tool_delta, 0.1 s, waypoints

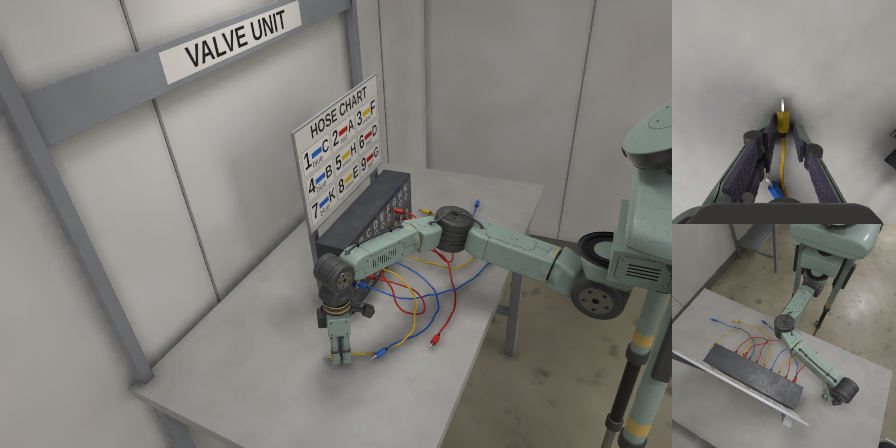R -93 913 836, -5 100 0, -8 0 100, 25. Base. Camera 934, -6 54 84, 99 11 0

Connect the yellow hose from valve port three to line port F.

R500500500500500500476 B500500500
